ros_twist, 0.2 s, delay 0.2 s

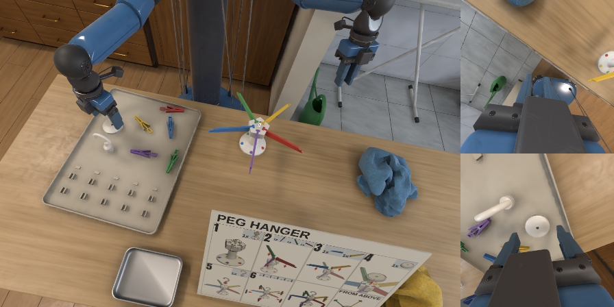R 342 -406 878, 0 0 -100, -71 -71 0, 78. L 415 320 992, 25 0 -97, 0 -100 0, 24. Camera 852 -205 1556, -41 19 -89, 24 97 9

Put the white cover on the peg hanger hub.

right_twist: {linear: {x: -0.004, y: 0.003, z: -0.046}, angular: {x: 0.00, y: 0.00, z: 0.00}}
right_gripper: {position: 0.078}
left_twist: {linear: {x: 0.000, y: 0.000, z: 0.000}, angular: {x: 0.00, y: 0.00, z: 0.00}}
left_gripper: {position: 0.024}
